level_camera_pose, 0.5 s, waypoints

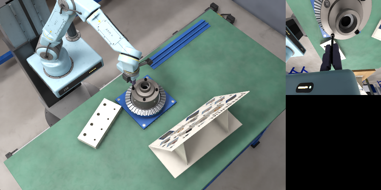R -94 1265 786, 0 100 -1, 71 0 -70, 5. Base. Camera 1453, -3 87 49, 100 4 0
R476816447500600499571500430005 B500500500

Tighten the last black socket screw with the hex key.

R476817447500600500513500401000
